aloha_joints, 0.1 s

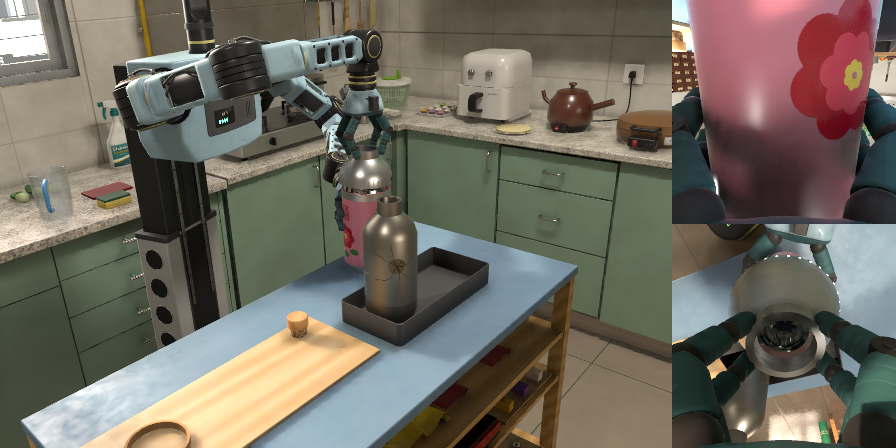R joints 106 10 -93 85 -75 91 -160, 444 29 282, 0 0 -100, 57 82 -1, 42, tips 19 -28 130, 19 30 131, -19 32 131, -19 -30 130. L joints 23 54 -68 122 -34 -19 -12, 443 31 123, 67 -69 -26, 72 70 0, 106, tips 19 61 131, 19 -62 131, -19 -64 130, -19 63 131. Torso joints 792. Base. Camera 968 -1138 627, -43 82 -38, 90 44 -5
[0.399, 0.946, -1.192, 2.132, -0.593, -0.338, -0.201, 0.95, 0.019, 0.061, 0.131, 0.019, -0.062, 0.131, -0.019, -0.064, 0.130, -0.019, 0.063, 0.131, 1.842, 0.178, -1.630, 1.490, -1.303, 1.587, -2.799, 0.37, 0.019, -0.028, 0.130, 0.019, 0.030, 0.131, -0.019, 0.032, 0.131, -0.019, -0.030, 0.130, 0.792, 0.000, 0.000, 0.000]

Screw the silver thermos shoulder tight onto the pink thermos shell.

[0.399, 0.947, -1.191, 2.132, -0.590, -0.336, -0.198, 0.82, 0.019, 0.028, 0.134, 0.019, -0.024, 0.134, -0.018, -0.017, 0.133, -0.018, 0.028, 0.135, 1.838, 0.182, -1.633, 1.498, -1.311, 1.577, -2.796, 0.24, 0.018, -0.009, 0.124, 0.019, -0.003, 0.119, -0.019, 0.000, 0.120, -0.019, -0.001, 0.120, 0.792, 0.000, 0.000, 0.000]
